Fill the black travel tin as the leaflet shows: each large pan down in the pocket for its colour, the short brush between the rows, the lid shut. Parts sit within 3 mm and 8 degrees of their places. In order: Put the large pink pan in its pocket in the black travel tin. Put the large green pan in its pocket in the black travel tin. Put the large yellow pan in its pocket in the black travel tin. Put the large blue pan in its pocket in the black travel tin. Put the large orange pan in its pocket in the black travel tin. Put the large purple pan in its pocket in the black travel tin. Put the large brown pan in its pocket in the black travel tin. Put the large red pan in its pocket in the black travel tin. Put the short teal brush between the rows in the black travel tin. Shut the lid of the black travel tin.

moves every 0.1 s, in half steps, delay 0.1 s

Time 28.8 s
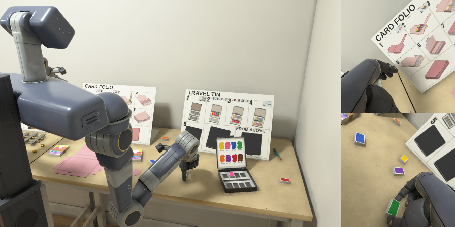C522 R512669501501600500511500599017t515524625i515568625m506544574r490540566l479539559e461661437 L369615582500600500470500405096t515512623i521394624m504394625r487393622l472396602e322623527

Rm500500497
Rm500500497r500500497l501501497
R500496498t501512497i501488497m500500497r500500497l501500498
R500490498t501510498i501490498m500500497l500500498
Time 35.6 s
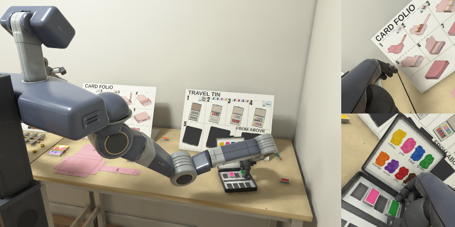C522 R573668502498599511495489599016t515524624i515567626m506543569r490541562l478540556e506634456 L369615582500600500470500405096t515512623i521394624m504394625r487393622l472396602e322623527

Rt500498500i501501500
Rt500497500i500503500
Rt500496500i500504500
Rt500496500i500505500
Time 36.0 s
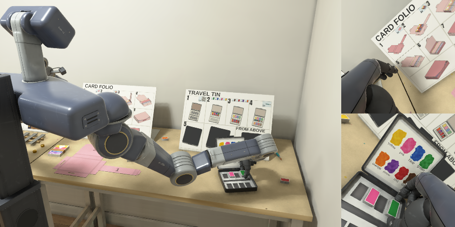C522 R573668502498599511495489599020t515521624i516569626m506543568r490541560l478540555e506634456 L369615582500600500470500405096t515512623i521394624m504394625r487393622l472396602e322623527

Rt500498500i500505500m500500502r500500502l500500502
R498500498i499505500
Ri499506500
hold
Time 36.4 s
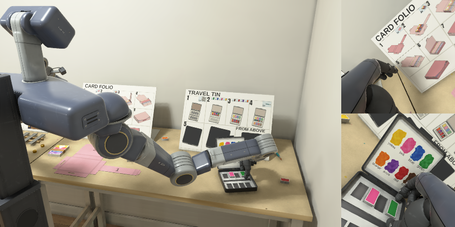C522 R573668502498599511495489599024t515519624i516572625m506543570r490541562l478540556e506634456 L369615582500600500470500405096t515512623i521394624m504394625r487393622l472396602e322623527

R500498500i500506500l501500500
R500494500
R500486498
R500480500i500504501
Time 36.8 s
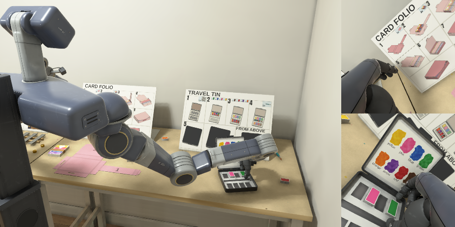C522 R573667502498599511495489599025t515519624i516575625m506543570r490541562l479540557e507634456 L369615582500600500470500405096t515512623i521394624m504394625r487393622l472396602e322623527

R490472497500498500500i500501501
R473464493498494500500i500498500m500500502r500500502l500500501
R447462487496488500500i500496500m500500503l500500502
R419468484496484501500m500500503r500500502
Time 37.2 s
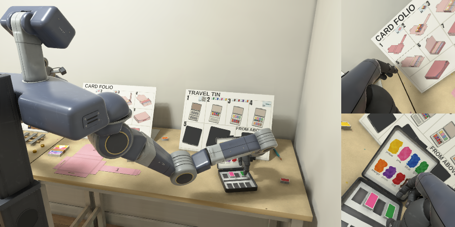C522 R569660501498599510491490599026t515519624i515577626m506543571r490541563l479540557e504635457 L369615582500600500470500405096t515512623i521394624m504394625r487393622l472396602e322623527

R401472488494484501500m500500502r500500502e452534512
R392472497492486501500l500500501e444534515
R393476517490498501500m500500501r500499501
R402482542490510499500
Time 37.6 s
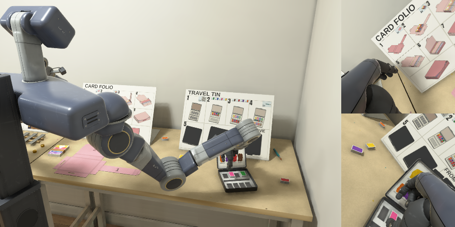C522 R547654500498600505481495598025t515519624i515574626m506543573r490541565l478540559e492643460 L369615582500600500470500405096t515512623i521394624m504394625r487393622l472396602e322623527

R412488562492520499500
R422496575496528500500
R429504584498532498500
R433512588498532498500
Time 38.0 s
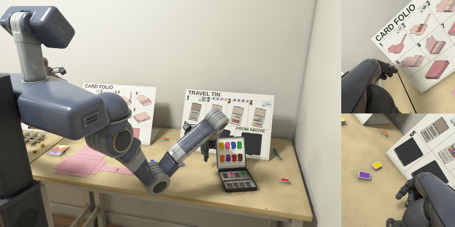C522 R528652515500600500499500600025t515519624i515574626m506543574r490540566l478540559e478649462 L369615582500600500470500405096t515512623i521394624m504394625r487393622l472396602e322623527

R437520587500530500500
R442526579502526500500
R449526566502522500500
R462526550502516500500
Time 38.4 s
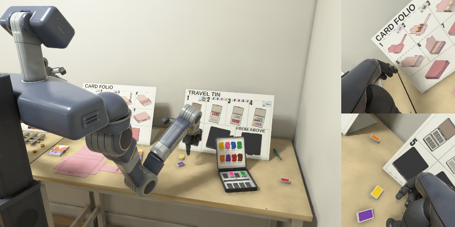C522 R515657533500600499520501598025t515519624i515574626m506543574r490540566l478540559e469650463 L369615582500600500470500405096t515512623i521394624m504394625r487393622l472396602e322623527

R476524531502510498500
R486522516502506498500
R493516507
hold
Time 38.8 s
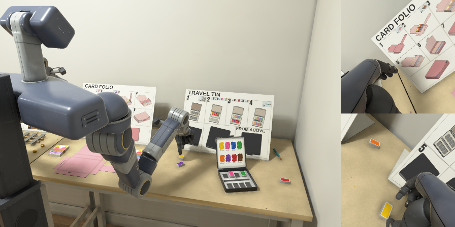C522 R509662540501600500527500596025t515519624i515574626m506543574r490540566l478540559e466652462 L369615582500600500470500405096t515512623i521394624m504394625r487393622l472396602e322623527

hold
hold
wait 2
R502500496
hold
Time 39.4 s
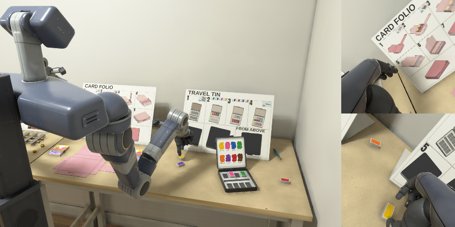C522 R510663540501600500527500596025t515519624i515574626m506543574r490540566l478540559e466652462 L369615582500600500470500405096t515512623i521394624m504394625r487393622l472396602e322623527

hold
R500498496
hold
R500500496t500498500i499503499
R502508496500502502500e494500503
R502516496i500503500
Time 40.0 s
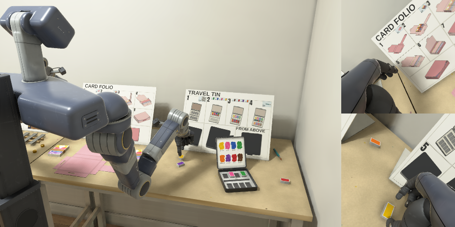C522 R510663540501600500527500596026t515518624i515575625m506543574r490540566l478540559e465652462 L369615582500600500470500405096t515512623i521394624m504394625r487393622l472396602e322623527

R500522498
R502526496
R502520496
R500514496
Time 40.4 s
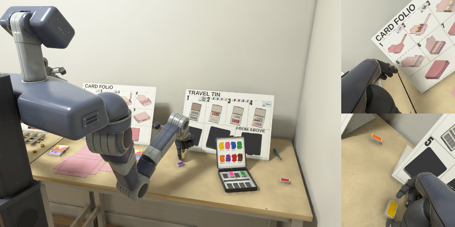C522 R510668540500600500528500596028t514517624i515578626m506543574r490540566l478540559e465653460 L369615582500600500470500405096t515512623i521394624m504394625r487393622l472396602e322623527

hold
R500500498
hold
hold
Rt501504500i500496500
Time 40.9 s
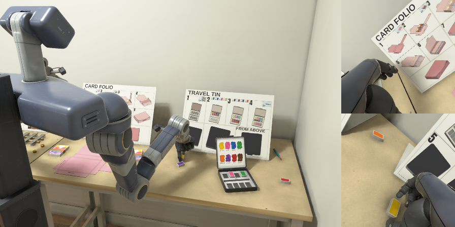C522 R510669540500600500528500596028t514517624i515578626m506543574r490540566l478540559e464653459 L369615582500600500470500405096t515512623i521394624m504394625r487393622l472396602e322623527

Rt501505500i500490500
Ri500495500
Rt500504500i500494500
Rt500503500i500497500
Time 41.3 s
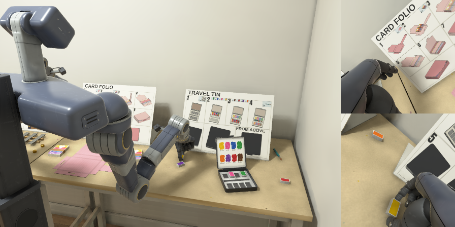C522 R510669540500600500528500596020t515522624i515571626m506543574r490540566l478540559e464653459 L369615582500600500470500405096t515512623i521394624m504394625r487393622l472396602e322623527

Rt500503500
Rt500501500
Rt500505499i500493498m500500499
Rt500511498i501487497m500500497r500500497l501500498
Rt501515496i502484495
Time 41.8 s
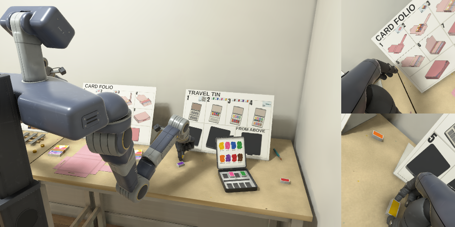C522 R510669540500600500528500596016t515524624i515567625m507543574r490540566l478540559e464653459 L369615582500600500470500405096t515512623i521394624m504394625r487393622l472396602e322623527

Rm500500497r500500497l501501497
R500496498t501515496i502486496m500500497r500500497
R500492498m500500497r500500497l500500498
R502484498m500500497r500500497l500500498
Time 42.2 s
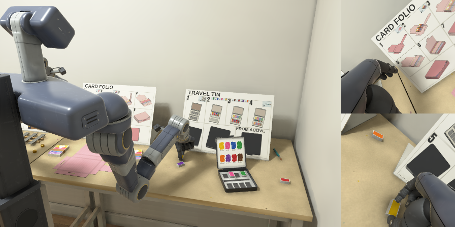C522 R510669540500600500528500596015t515524624i515566625m507543570r490540562l479540556e465653459 L369615582500600500470500405096t515512623i521394624m504394625r487393622l472396602e322623527

R504478497m500500497r500500497l500500498
R510470485502502498500
R518464472504504499500t501514497m500500497r500501498l500501498
R533464448508504497500
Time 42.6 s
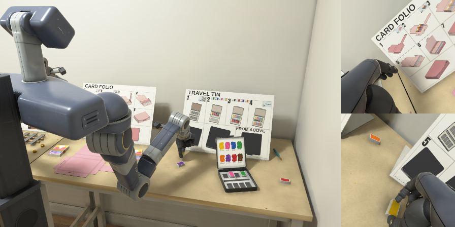C522 R512663538501600501529499596015t515524624i515566625m507543566r490540559l479540554e466653460 L369615582500600500470500405096t515512623i521394624m504394625r487393622l472396602e322623527

R547470429512502498500i502487497m500501498r500501498l500501498
R557478416512496498500t501513497m500501498r499501498l500501498
R561486413510492497500i502488497
R561492411508486497500t501511498i502489497m500501499r499502499
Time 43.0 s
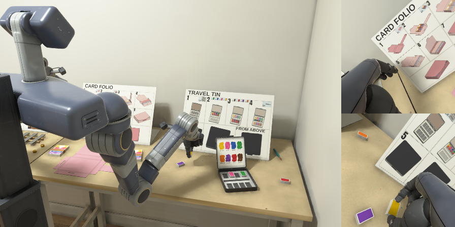C522 R522657523503599510528490595016t515524624i515566625m507544563r490541556l478542551e468655454 L369615582500600500470500405096t515512623i521394624m504394625r487393622l472396602e322623527

R563498413506480499500t501509498i501491497
R568500420504474499500t501508499i501491498
R575502429502470500500i501492498
R577508447498470502500t501511498i502490498
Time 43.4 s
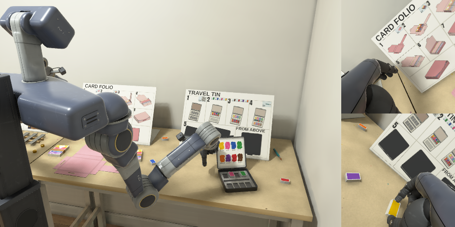C522 R537657505503599515512485598017t515524624i515566625m507545563r490543556l478542551e479653454 L369615582500600500470500405096t515512623i521394624m504394625r487393622l472396602e322623527

R575512467496474500500i501491498
R560518485494482499500t501509498i501492498e553468515
R543522497494490499500t500508498
R524522501t500507499i501493499
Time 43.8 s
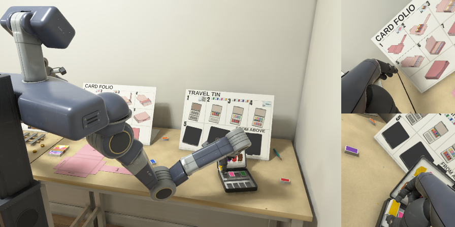C522 R552661499499599512495488599017t515524624i515567625m507545563r490543556l478542551e491646456 L369615582500600500470500405096t515512623i521394624m504394625r487393622l472396602e322623527

R510520499t500506499i501494499m500500501r500500501l501499501
R504512499
Ri500495499m500499502r500500502
Rt500504499i500496499m500499502r500499502l500499502
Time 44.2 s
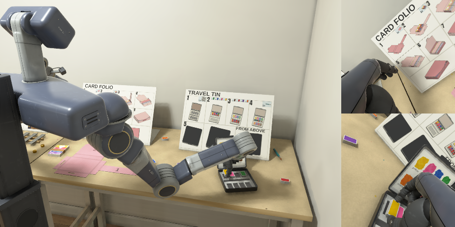C522 R554664499500599511494489599017t515524624i515567626m507545564r490543557l478541552e492646456 L369615582500600500470500405096t515512623i521394624m504394625r487393622l472396602e322623527

Rt500503499i500497499m500499503r500499502
Rm500500503r500499503l500499503
Rm500500503
R498498500t501508499i501493499
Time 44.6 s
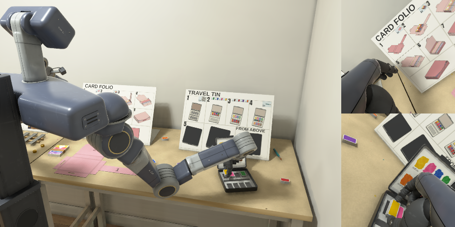C522 R554664500500599511494489599017t515523624i515567625m507544567r490541560l478540554e492646456 L369615582500600500470500405096t515512623i521394624m504394625r487393622l472396602e322623527

Rt501512497i502488497m500500499r500501499l501501499
R498500498t501514497i502487497m500500497r500501497l501501498
R498500498t501512498
Rt501510498i501489497m500500497r500501497l500501498
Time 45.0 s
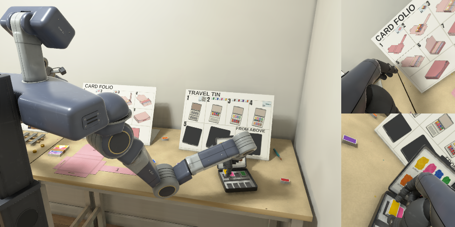C522 R554664500500599511494489599015t515525624i515567625m507544566r490542559l479541553e492646456 L369615582500600500470500405096t515512623i521394624m504394625r487393622l472396602e322623527

Rm500501498l500501498
R500502500t501508498i501492498
R499506506500498502500t500506499i501494499
R499510508i501495499m500500501r500499501l500499501
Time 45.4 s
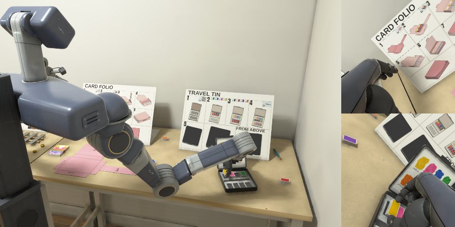C522 R554665500500599511494489599017t515524624i515566625m507545563r490543557l478542551e492646456 L369615582500600500470500405096t515512623i521394624m504394625r487393622l472396602e322623527

R501512504t500506499m500499502
R500510500r500499502l501499502
R500506498t500505499m500500502
Ri500495499m500500502r500500502
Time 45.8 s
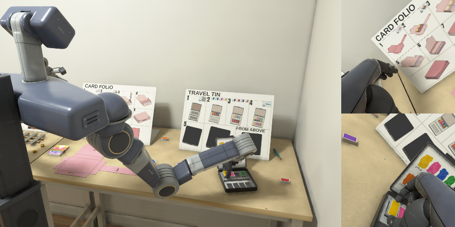C522 R554667501499599511493489599016t515524624i515567626m507544565r490542558l478541553e491646456 L369615582500600500470500405096t515512623i521394624m504394625r487393622l472396602e322623527

Rl500500501
hold
hold
Rt500502500i500497500
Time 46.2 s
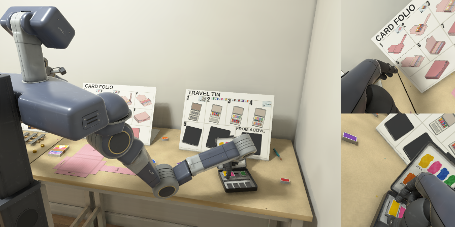C522 R554667501499599511493489599017t515524624i515567626m507544567r490542560l478541554e491646456 L369615582500600500470500405096t515512623i521394624m504394625r487393622l472396602e322623527

Rt500499500i501500500
Rt500498500i500501500
Rt500497500i500503500
Rt500496500i500504500
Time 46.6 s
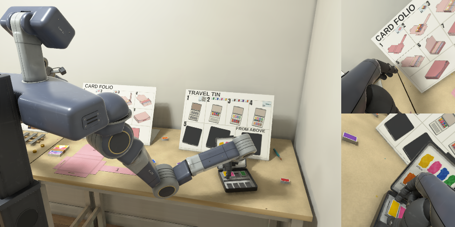C522 R554667501499599511493489599019t515522624i515568626m507544567r490542560l478541554e491646456 L369615582500600500470500405096t515512623i521394624m504394625r487393622l472396602e322623527

Ri500506500m500500502r500499501l500499501
Rt500499500r500498503l500500502
Ri500506500m499500505r500498503l500500503
Rm499500505r500499503
